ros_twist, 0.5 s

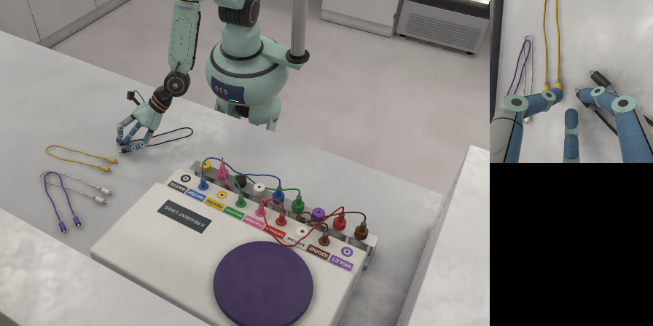R 577 -59 42, 59 -43 -68, -56 39 -73, 24, tips 0 -20 147, 17 10 147, -18 10 147. Base. Camera 1342 798 1027, -62 -35 -70, -50 87 1

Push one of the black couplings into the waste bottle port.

twist: {linear: {x: 0.000, y: 0.000, z: -0.011}, angular: {x: 0.00, y: 0.00, z: -0.02}}
gripper: {position: 0.024}
thumb: {thumb_x: 0.000, thumb_y: 0.000, thumb_z: 0.000}
index: {index_x: 0.000, index_y: 0.000, index_z: 0.000}
middle: {middle_x: 0.000, middle_y: 0.000, middle_z: 0.000}
cmd_vel: {linear: {x: 0.000, y: 0.000}, angular: {z: 0.000}}
